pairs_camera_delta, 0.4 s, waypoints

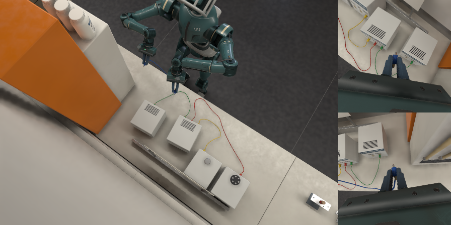R -161 -338 1570, -20 73 65, -90 -40 17, 13. L 38 -143 1500, -6 78 62, -98 -15 10, 13. Base. Camera 1711, -5 -29 -96

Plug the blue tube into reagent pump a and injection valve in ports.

R: position x=+0 y=+0 z=+0 grip=-13 | L: position x=+0 y=+0 z=+0 grip=-13 | base forward=+9 left=+72 turn_left=+1.2
